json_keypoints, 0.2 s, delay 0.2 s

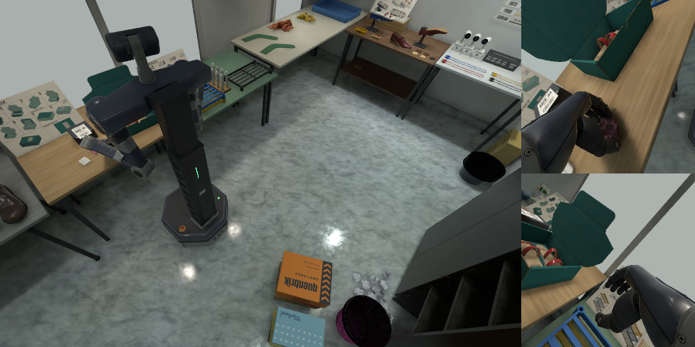R 441 -332 949, 45 21 -87, 78 37 50, 50, tips 15 14 124, 21 80 125, 4 79 125, -13 80 121, -27 82 109. L 371 231 800, 0 0 -100, -83 56 0, 43, tips 15 -16 125, 21 -74 126, 4 -73 125, -12 -75 122, -27 -75 109. Base. Camera -930 407 1976, 36 -47 -80, -75 -66 5
{"right": {"points": [386.7, -357.8, 1053.3, 413.1, -345.5, 931.7, 468.1, -319.2, 966.6], "thumb": [14.8, 14.0, 124.1], "index": [20.8, 79.5, 125.1], "middle": [4.3, 78.9, 125.0], "ring": [-12.9, 80.1, 121.3], "little": [-27.4, 81.7, 109.3]}, "left": {"points": [370.7, 231.1, 920.4, 344.8, 249.1, 800.4, 396.6, 213.7, 800.3], "thumb": [15.0, -15.6, 125.0], "index": [21.1, -73.7, 125.7], "middle": [4.4, -72.9, 125.4], "ring": [-12.2, -74.8, 122.1], "little": [-27.3, -75.3, 109.3]}, "base": [0.0, 0.0, 0.000]}

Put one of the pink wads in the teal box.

{"right": {"points": [386.7, -357.8, 1053.3, 413.1, -345.6, 931.7, 468.1, -319.3, 966.6], "thumb": [14.9, 13.9, 123.8], "index": [20.0, 79.1, 125.0], "middle": [4.4, 78.8, 124.8], "ring": [-12.9, 80.2, 121.3], "little": [-27.9, 82.2, 109.4]}, "left": {"points": [370.7, 231.1, 920.4, 355.7, 241.6, 800.4, 385.7, 221.1, 800.3], "thumb": [15.3, -23.0, 124.2], "index": [21.1, -65.4, 124.9], "middle": [4.2, -67.8, 125.2], "ring": [-12.2, -62.4, 121.4], "little": [-27.5, -64.6, 109.4]}}
